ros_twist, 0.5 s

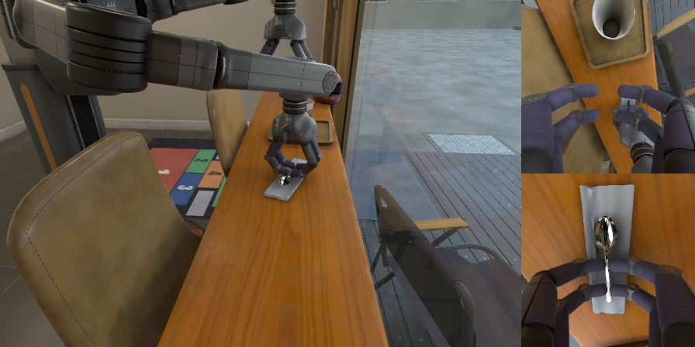R 601 -132 9, 0 -1 -100, -95 32 0, 1, tips 22 -11 156, 22 9 155, -22 11 155, -22 -11 155. L 565 57 216, 1 0 -100, 95 -32 1, 26, tips 22 22 156, 22 -23 156, -22 -23 156, -22 22 156. Camera 607 -899 436, -11 87 -49, 99 11 -2

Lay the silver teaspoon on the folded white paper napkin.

right_twist: {linear: {x: 0.000, y: 0.000, z: -0.009}, angular: {x: 0.00, y: 0.00, z: 0.00}}
right_gripper: {position: 0.000}
right_thumb: {thumb_x: 0.000, thumb_y: -0.004, thumb_z: 0.003}
right_index: {index_x: 0.000, index_y: 0.006, index_z: 0.004}
right_middle: {middle_x: 0.000, middle_y: 0.008, middle_z: 0.006}
right_ring: {ring_x: 0.000, ring_y: -0.008, ring_z: 0.005}
left_twist: {linear: {x: 0.000, y: 0.000, z: 0.000}, angular: {x: 0.00, y: 0.00, z: 0.00}}
left_gripper: {position: 0.026}
left_thumb: {thumb_x: 0.000, thumb_y: 0.000, thumb_z: 0.000}
left_index: {index_x: 0.000, index_y: 0.000, index_z: 0.000}
left_middle: {middle_x: 0.000, middle_y: 0.000, middle_z: 0.000}
left_ring: {ring_x: 0.000, ring_y: 0.000, ring_z: 0.000}
